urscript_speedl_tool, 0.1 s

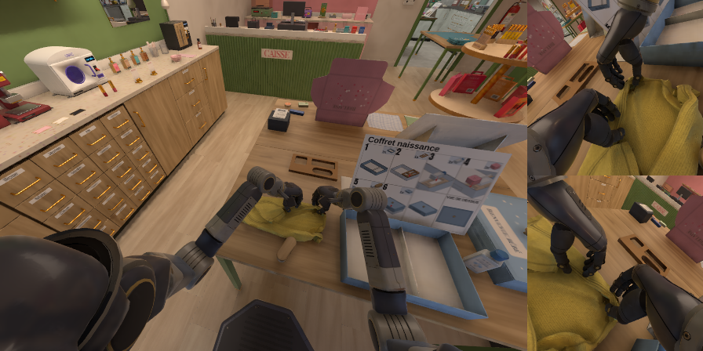R 210 591 372, -16 99 -2, -17 0 99, 22, tips 15 28 124, 21 66 125, 4 65 126, -13 66 122, -28 68 110. L 113 599 376, 10 99 -12, -80 0 -60, 21, tips 15 -29 125, 21 -65 125, 4 -65 126, -12 -66 122, -28 -68 109. Base. Head 14 48. Camera 620, 0 74 67, 100 0 0

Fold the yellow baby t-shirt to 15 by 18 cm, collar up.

speedl(in_tool([0.000, 0.000, 0.000, 0.00, 0.00, 0.00]), a=5) # right
rq_move(219) # right
set_thumb([0.001, 0.017, 0.000]) # right
set_index([0.000, -0.023, 0.001]) # right
set_middle([0.000, -0.019, 0.001]) # right
set_ring([0.000, -0.024, 0.000]) # right
set_little([-0.001, -0.020, 0.000]) # right
speedl(in_tool([0.000, 0.000, 0.000, 0.00, 0.00, 0.00]), a=5) # left
rq_move(224) # left
set_thumb([0.001, -0.025, 0.001]) # left
set_index([0.000, 0.023, 0.001]) # left
set_middle([0.000, 0.022, 0.000]) # left
set_ring([0.000, 0.023, 0.000]) # left
set_little([-0.001, 0.024, 0.000]) # left
set_base([0.000, 0.000, 0.00])
set_head([0.00, 0.00])
